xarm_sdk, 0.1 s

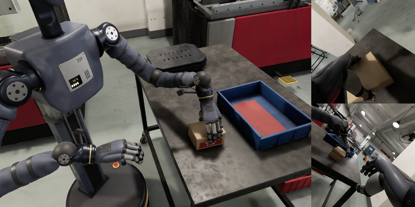R 438 -109 995, 44 38 -82, 58 57 57, 36, tips 15 21 125, 21 72 125, 4 72 125, -12 73 121, -27 75 109. L 572 215 905, 0 0 -100, -71 71 0, 96, tips 15 12 123, 21 -106 124, 4 -100 126, -12 -103 122, -28 -100 104. Camera 810 -461 1616, -46 64 -61, 84 54 -8
right.set_servo_cartesian([437.6, -108.7, 994.8, 144.9, 1.7, 133.3])
right.set_gripper_position(320)
right.move_thumb(15.3, 21.1, 124.6)
right.move_index(21.4, 72.2, 125.0)
right.move_middle(4.1, 72.3, 125.2)
right.move_ring(-12.5, 72.9, 121.4)
right.move_little(-27.5, 75.2, 108.9)
left.set_servo_cartesian([571.9, 214.7, 905.1, -179.9, 0.2, -135.0])
left.set_gripper_position(850)
left.move_thumb(15.3, 12.2, 122.6)
left.move_index(21.0, -106.2, 123.7)
left.move_middle(4.0, -100.1, 126.4)
left.move_ring(-12.5, -103.1, 121.8)
left.move_little(-28.2, -100.2, 104.5)

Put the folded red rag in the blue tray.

right.set_servo_cartesian([437.1, -108.5, 995.0, 144.9, 1.7, 133.3])
right.set_gripper_position(321)
right.move_thumb(15.1, 21.5, 123.9)
right.move_index(21.4, 72.2, 125.1)
right.move_middle(4.1, 72.9, 125.2)
right.move_little(-27.4, 75.3, 108.9)
left.set_servo_cartesian([571.4, 213.9, 903.5, -179.9, 0.2, -134.9])
left.set_gripper_position(764)
left.move_thumb(14.3, 4.7, 124.1)
left.move_index(21.0, -99.7, 125.2)
left.move_middle(4.0, -98.6, 126.4)
left.move_ring(-12.5, -103.0, 121.8)
